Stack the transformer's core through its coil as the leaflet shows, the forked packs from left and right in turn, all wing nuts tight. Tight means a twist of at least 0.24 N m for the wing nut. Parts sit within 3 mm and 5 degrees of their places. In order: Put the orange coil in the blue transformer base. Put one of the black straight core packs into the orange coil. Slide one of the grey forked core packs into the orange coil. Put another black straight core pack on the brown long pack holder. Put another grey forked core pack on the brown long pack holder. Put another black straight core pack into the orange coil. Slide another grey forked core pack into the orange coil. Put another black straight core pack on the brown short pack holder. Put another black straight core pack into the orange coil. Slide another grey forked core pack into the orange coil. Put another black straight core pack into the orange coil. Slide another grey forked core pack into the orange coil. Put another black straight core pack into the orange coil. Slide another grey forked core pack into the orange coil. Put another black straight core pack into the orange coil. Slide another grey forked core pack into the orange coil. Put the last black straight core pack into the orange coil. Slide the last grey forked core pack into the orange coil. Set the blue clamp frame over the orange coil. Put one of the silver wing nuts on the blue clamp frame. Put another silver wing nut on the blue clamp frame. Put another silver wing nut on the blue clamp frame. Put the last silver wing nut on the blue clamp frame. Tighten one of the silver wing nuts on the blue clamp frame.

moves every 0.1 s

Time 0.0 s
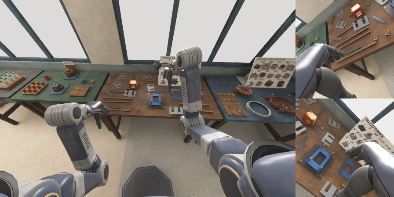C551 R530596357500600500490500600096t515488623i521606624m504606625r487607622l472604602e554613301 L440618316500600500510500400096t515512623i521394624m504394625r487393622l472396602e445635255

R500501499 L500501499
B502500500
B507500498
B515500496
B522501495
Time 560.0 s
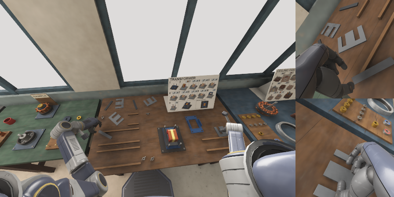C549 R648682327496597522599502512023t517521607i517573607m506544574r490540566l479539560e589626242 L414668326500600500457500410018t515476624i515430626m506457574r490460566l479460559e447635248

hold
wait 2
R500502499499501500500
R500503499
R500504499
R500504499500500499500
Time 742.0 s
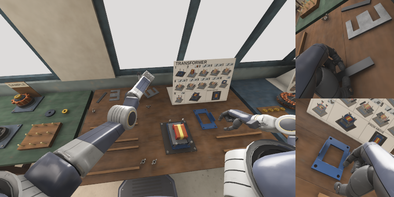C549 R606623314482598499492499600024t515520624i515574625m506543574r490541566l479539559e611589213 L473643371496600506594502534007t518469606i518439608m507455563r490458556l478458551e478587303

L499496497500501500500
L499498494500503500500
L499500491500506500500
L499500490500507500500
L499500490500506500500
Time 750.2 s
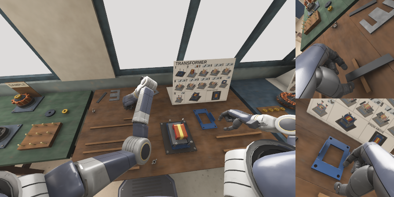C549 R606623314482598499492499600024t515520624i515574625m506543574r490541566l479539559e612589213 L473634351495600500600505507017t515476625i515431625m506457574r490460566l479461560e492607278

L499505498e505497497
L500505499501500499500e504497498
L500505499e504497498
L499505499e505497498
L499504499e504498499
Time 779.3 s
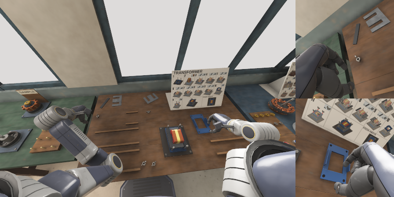C550 R588633315494600500514501599024t515520624i515574625m506543574r490541566l479539559e596609215 L410631326500600499526500403017t515476624i515431625m507457574r490460566l479461559e458631265

R471485499499512494500
R468491499500509497500
R465498497500506499500
R464501496500505500500
R465501496500505500500e499514533
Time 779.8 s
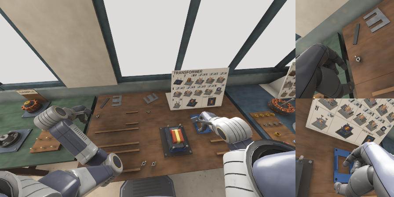C550 R570629314500600500530500595024t515520624i515574625m506543574r490541566l479539559e597616228 L410631326500600499526500403017t515476624i515431625m507457574r490460566l479461559e458631265

R465501495499505500500e497515537
R465502495499505500500e489518540
R464502496500504500500e482520541
R464502497500504500500e472522539
R467502499500505500500e455527529
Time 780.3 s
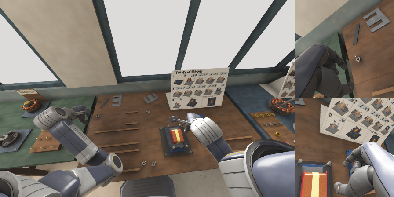C550 R551629312500600500539500592024t515520624i515574625m506543574r490541566l479539559e590625249 L410631326499600499526500403017t515476624i515431625m507457574r490460566l479461559e458631265

R470503502500505500500e438529513
R477504505500504500500e437523499
R485505509500503499500e445514493
R489505511500503500500e443509486
R489506511500503500500e426503475
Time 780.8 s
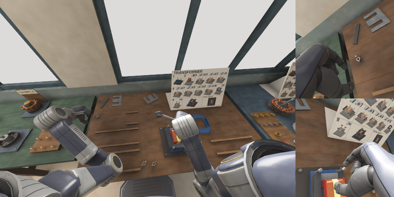C550 R540630317500600500546501589024t515520624i515574625m506543574r490541566l479539559e558636249 L410631326500600499526500403017t515476624i515431625m507457574r490460566l479461559e458631265

R485508514500504499500e416495476
R480507521501506499500e425488491
R477506526501507500500
R476506527501506500500
R477507527502506500500
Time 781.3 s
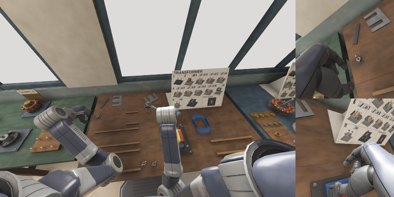C550 R529634328500600498555502584024t515520624i515574625m506543574r490541566l479539559e522630245 L410632326500600499526500403017t515476624i515431625m507457574r490460566l479461559e458631265

R477508526502507500500
R477507525501506500500
R478507524501506500500
R483507527502506501500
R489507530503506503500
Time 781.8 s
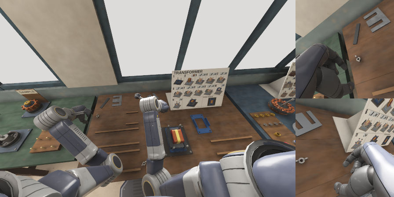C550 R516638343500600499564500577024t515520624i515574625m506543574r490541566l479539559e508623253 L410632326500600499526500403017t515476624i515431625m507457574r490460566l479461559e458631265

R494508532504506503500e485487520
R496510533504505503500e487488521
R496510533504505503500
R496509532504506504500
R496509532504506504500
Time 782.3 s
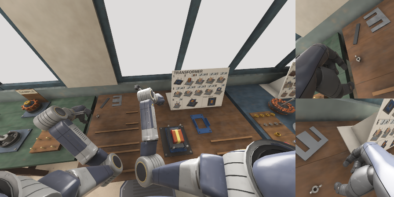C550 R513642361494600506572500569024t515520624i515574625m506543574r490541566l479539559e502617265 L410631326500600499526500403017t515476624i515431625m507457574r490460566l479461559e458631265

R495509532504505503500
R495510532503505503500
R496510531503506503500
R497509531504506503500
R497508531504505504500
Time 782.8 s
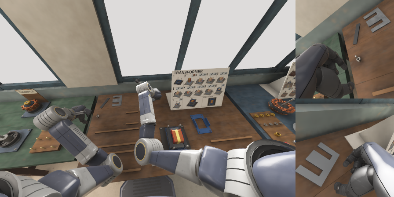C550 R510647380490599512579500561024t515520624i515574625m506543574r490541566l479539559e502610279 L410631326500600499526500403017t515476624i515431625m507457574r490460566l479461559e458631265

R496508530503505503500e502484527
R495507527503505503500e503483525
R496505520503504502500
R498503513502502501500
R499502506501501501500
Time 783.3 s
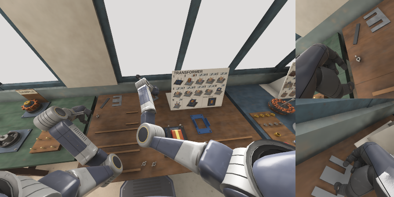C549 R509648390487598517583501555024t515520624i515574625m506543574r490541566l479539559e505602288 L412630323500600499526499403017t515476624i515431625m507457574r490460566l479461559e460629261

hold
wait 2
Ri501500500
Rt500497501i500504501
Rt500488502i500514502
Rt500477501i500523501
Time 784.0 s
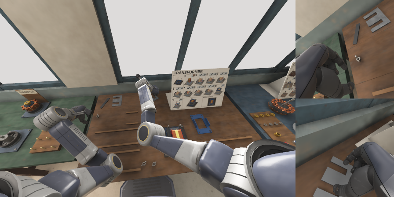C550 R507650394487598518584502555036t515512626i515583627m506543574r490541566l479539559e504603291 L410632326500600499526500403017t515476624i515431625m507457574r490460566l479461559e458631264

Rt500473498i500524498
R501500499t500480496i501518496
Rt500490497
Rt500496499
Ri500503499
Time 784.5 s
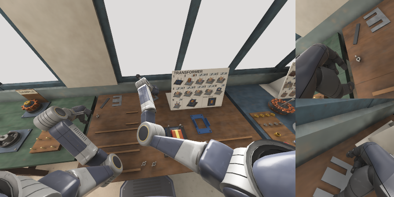C550 R507650394487598518584502555070t515488623i516603625m506543574r490541566l479539559e504603291 L410632326500600499526500403017t515476624i515431625m507457574r490460566l479461559e458631264

hold
hold
hold
R501504499t500508501i500491501
R501507498t500511501i500488501
R501510498t500514501i500488501
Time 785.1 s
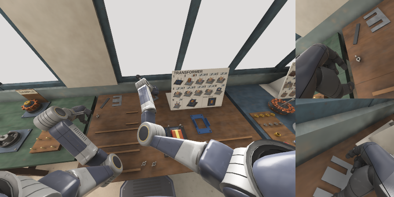C550 R507652393487598518584502555060t515495624i515596625m506543574r490541566l479539559e504604291 L410632326500600499526500403017t515476624i515431625m507457574r490460566l479461559e458631264

R501513498t500511497i500488491
R502514498t500511490i500487485
R501513498t501513483i501489483
R501512498i501491490
R502511499t500510491i500497496
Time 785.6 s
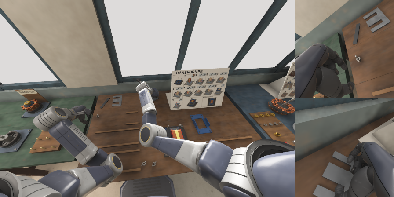C550 R507659393487598518584502555031t517515610i516577608m506543574r490541566l479539559e506606291 L410632326500600499526500403017t515476624i515431625m507457574r490460566l479461559e458631264

R502508499501500500500t500504497i500496500
R501505499t500503499i500498500
R500503499
Rt500504499i501496499m500500499r500500499l500500499
Rt500500499i500498500m499500500r500499500l500500501
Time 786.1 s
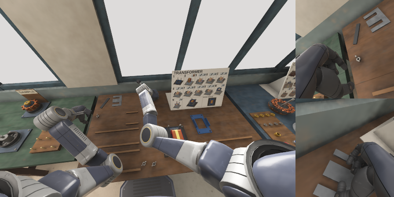C550 R508661393487597518584501555023t516520606i517573608m506543574r490541566l479539559e507607291 L410632326500600499526500403017t515476624i515431625m507457574r490460566l479461559e458631264

Rt500503499i500496499m500500499r500500499l500500499
Rt500499500i499502500m500500501r500500501l500500501
Ri500502500
R501500499t500499501
hold
R501500499
hold
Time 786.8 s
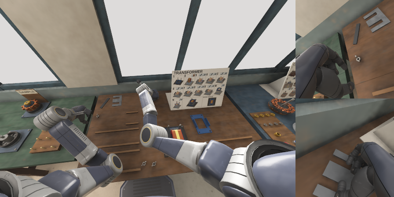C550 R508661393487597518584501555022t516521607i517573607m506543574r490540566l478539560e507607291 L410632326500600499526500403017t515476624i515431625m507457574r490460566l479461559e458631264

hold
R501501499
R501502499
R501503499
R501503499
R501504499
R501504500
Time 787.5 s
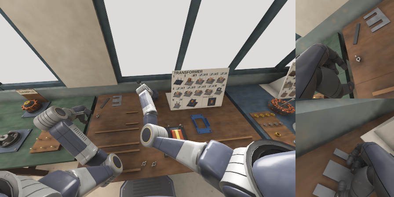C550 R508662393487597518584501555022t516521607i517573607m506543574r490540566l478539560e507607291 L410632326500600499526500403017t515476624i515431625m507457574r490460566l479461559e458631264

R501504500
R500504499
R500504499
R500504499
R501503499499500501500
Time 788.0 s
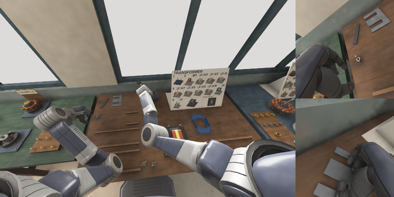C550 R508664393487597518584501555022t516521607i517573607m506543574r490540566l478539560e508607291 L410632326500600499526500403017t515476624i515431625m507457574r490460566l479461559e458631264

R501502499
R501501499500500500500
hold
hold
hold
R500501499
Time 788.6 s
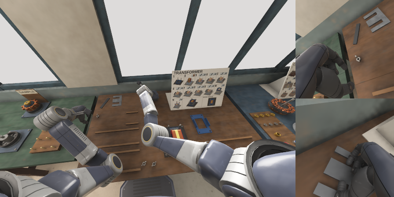C550 R508665393486597518584502555022t516521607i517573607m506543574r490540566l478539560e508607291 L410632326500600499526500403017t515476624i515431625m507457574r490460566l479461559e458631264

R500502500
R501502500
R501502499
R500503499
hold
hold
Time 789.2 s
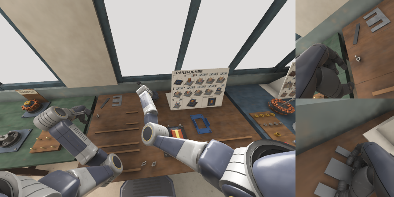C549 R509663391486597518584502555022t516521606i517573607m506543574r490540566l478539560e510605289 L412630323500600499526500403017t515476624i515431625m507457574r490460566l479461559e460629261

hold
Rt501505500i500495500
hold
R501502499
Rt500501499i500499499
Rt501505498i501495498m500500497r500500498l501500498
Rt500508497i501492497r500500497
Rm500500497l501500497
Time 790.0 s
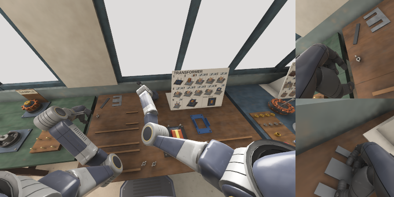C550 R508665393486597518584502555020t517522606i517571607m506544572r490540565l479539558e508607292 L410632326500600499526500403017t515476624i515431625m507457574r490460566l479461559e458631264

Rt501509497i502491497m500500497r500500497l501500497
Rm500500497r500500497
Rm500500497r500500497l501500498
Ri501491497m500500497r500500497l500500498
R501500500
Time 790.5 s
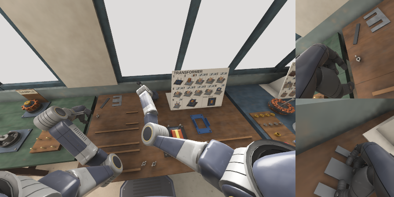C549 R509663391486597518584502555020t517522606i518571607m506544568r490540560l479539555e510605289 L412630323500600499526500403017t515476624i515431625m507457574r490460566l479461559e460629261

R501499499m500500497r500501497l500500498
R501497499
R500494499m500500497r500501498l500501498
R497492498500497500500
R491494496500493500500
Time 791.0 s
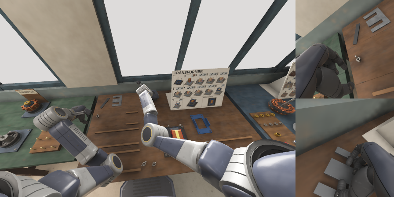C550 R507663393486598517583502556020t517522607i517571608m506544564r490541557l479540552e507607291 L410632326500600499526500403017t515476624i515431625m507457574r490460566l479461559e458631264

R484498493500490500500t500509497m500501499r499501499l500501499
R480498492501486500500
R476498491500484500500
R475497491500484500500r500501499l500501500
R475497491500483500500
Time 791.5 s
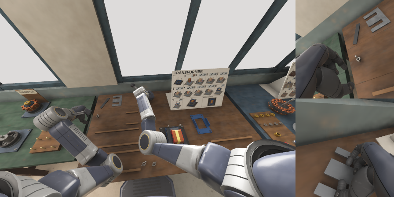C550 R495662389483598513566502575020t517522607i517571608m506545563r490542556l478541551e505610284 L410632326500600499526499403017t515476624i515431625m507457574r490460566l479461559e458631264

R475498491500483500500
R475499491500484501500
R476499490500484501500e495499492
R478497488500483500500e494500490
R482495484500483500500
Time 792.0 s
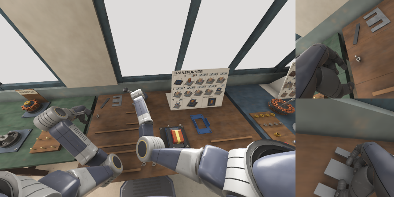C549 R483659381479598506538502592020t517522607i517571608m506545563r490543556l478542551e505609276 L412630323500600499526499403017t515476624i515431625m507457574r490460566l479461559e460629261

R484495482500484500500
R484495482500484500500
R487496480500486501500
R493498476500490501500
R497499473500492500500
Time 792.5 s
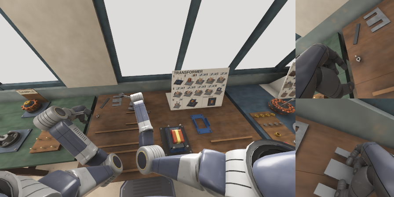C550 R474659373478598501513502599020t517522607i517571608m506545563r490543556l478542551e504616270 L410632326500600499526499403017t515476624i515431625m507457574r490460566l479461559e458631264

R498499472500493500500
R498500472500494500500
R498501473500494500500
R498501472499494500500e508508481
R498500472499494501500e509508482
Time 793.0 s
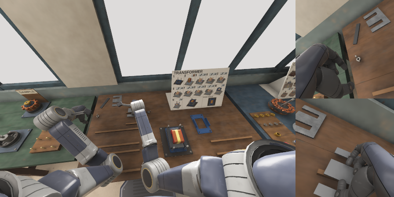C550 R472659358478598498500502600020t517522607i517571608m506545563r490543556l478542551e509623259 L410631326500600499526499403017t515476624i515431625m507457574r490460566l479461559e458631264

R498500474500494500500e511509484
R499501476500494500500e511508486
R499501480500495500500
R499500485
R500501490499498500500
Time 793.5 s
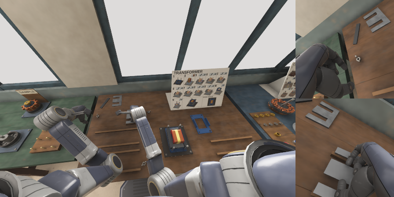C550 R471660346478598497491501600020t517523607i517571608m506545563r490543556l478542551e515627251 L410632326500600499526499403017t515476624i515431625m507457574r490460566l479461559e458631264

R501504495
R501506498
R501505499
R501503499
hold
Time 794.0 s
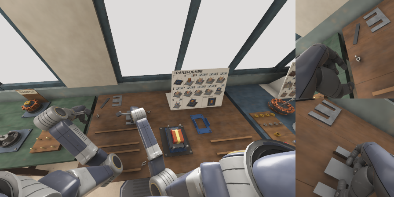C549 R472659342478597496490502599020t517523607i517571608m506545563r490543556l478542551e518626248 L412630323500600499526500403017t515476624i515431625m507457574r490460566l479461559e460629262

hold
R501500499500500500500
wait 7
Rt500506498i501494498
Rt500502499i500498499
Rt500499500i500501500
Rt500498500i500502500
hold
Rm500499503r500499502l500499502
Rm500499507r500499504l501498503
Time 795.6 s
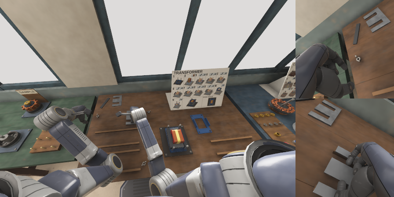C550 R471661345478598496490502599023t517521607i517573608m506544563r490542556l478541551e516628251 L410632326500600499526500403017t515476624i515431625m507457574r490460566l479461559e458631265

Rm500499508r500497505l501498505
Rm500500506r500499506l500500504
Rm500500505l500500503
Rr500501503
R501500499r500500502l500500502
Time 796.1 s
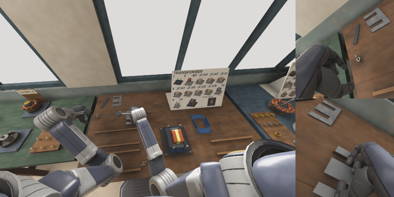C550 R471661345478598496490502599022t517521607i517573608m506543573r490541564l478540557e516628251 L410632326500600499526500403017t515476624i515431625m507457574r490460566l479461559e458631264

R500497499r500500502
R500492498
R501485499501502499500l501499501
R503482499502502497500l501499501
R502485499502502498500
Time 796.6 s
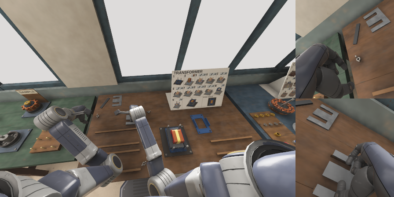C550 R471655345480598498492501600022t517521607i517573608m506543574r490541566l479539559e515627251 L410632326500600499526500403017t515476624i515431625m507457574r490460566l479461559e458631264

R502491499501501499500
hold
R501500500
hold
hold
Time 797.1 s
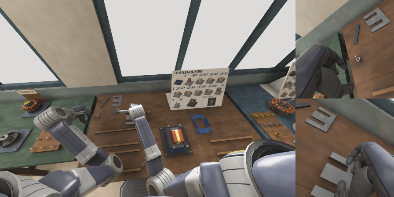C550 R471653345481598499493500600022t517521607i517573608m506543574r490541566l479539559e514626251 L410632326500600499526500403017t515476624i515431625m507457574r490460566l479461559e458631264

hold
Rt500498504i498504506
R501500499t501489514i497515515
Rt500477517i498526516
Rt498472511i500524509
Rt500480503
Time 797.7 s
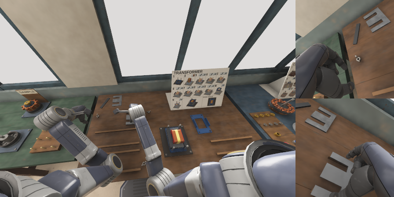C550 R471653345481598499493500600062t516495624i514601625m506543574r490541566l479539559e514626251 L410632326500600499526500403017t515476624i515431625m507457574r490460566l479461559e458631264

Rt498490499i501506498
Rt499496499
hold
hold
Rt500499500
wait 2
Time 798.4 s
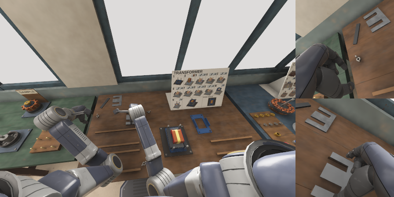C550 R471653345481598499493500600070t515488623i515601625m506543574r490541566l479539559e514626251 L410632326500600499526500403017t515476624i515431625m507457574r490460566l479461559e458631264

hold
R501502499t500502501i500499500
R501504499t500511501i500490500
R501505499501501500500t500511501i500490500
R501505499t500513500
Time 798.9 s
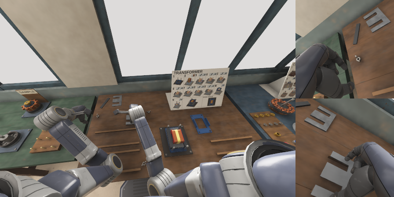C550 R472654345481598500493499600054t515498624i515590626m506543574r490541566l479539559e515627251 L410632326500600499526500403017t515476624i515431625m507457574r490460566l479461559e458631264

R502505499501500500500t500512500i500492499
R502504499t500513500i500489500
Rt500514500i500488500
Rt500512500i500494500
Rt500503500i500495500
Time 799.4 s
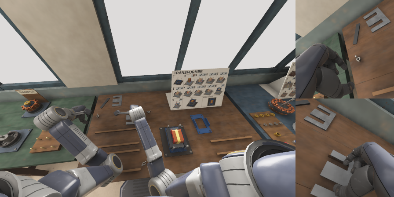C550 R472655345481598500493499600028t515517624i515578625m506543574r490541566l479539559e516627250 L410632326500600499526500403017t515476624i515431625m507457574r490460566l479461559e458631264

Rt500502500i500496500
Rt500502500
Rt500501500i500497500
Ri500499500
Rt500501500
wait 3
R501502500
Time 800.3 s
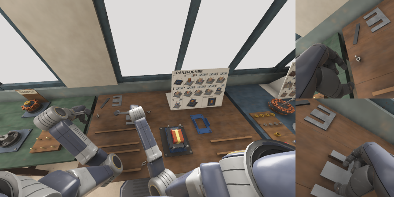C550 R472655345481598500493499600025t515519624i515574625m506543574r490541566l479539559e516627250 L410632326500600499526500403017t515476624i515431625m507457574r490460566l479461559e458631264

R501503500
R501504499
R501504499
R500505499
R500505499501500500500
